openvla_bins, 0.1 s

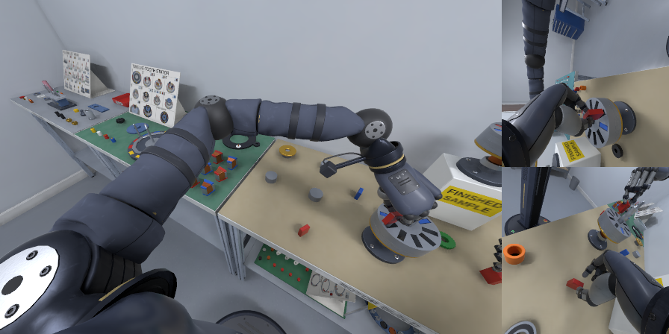R 616 247 408, 0 72 69, -97 -17 18, 12, tips 15 28 124, 15 66 125, 6 43 74, -10 40 66, -22 39 60. L 334 108 390, 49 54 69, -26 -66 70, 1, tips 15 -35 124, 16 -56 125, 7 -45 63, -10 -42 56, -22 -42 50. Base. Camera 521, 0 -73 -69

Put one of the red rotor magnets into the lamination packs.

128 128 128 128 128 128 32 128 128 128 128 128 128 128 128 128 128 128 128 128 128 128 129 128 128 128 131 130 0 128 128 128 128 128 128 128 128 128 128 128 128 128 128 128 128 128 128
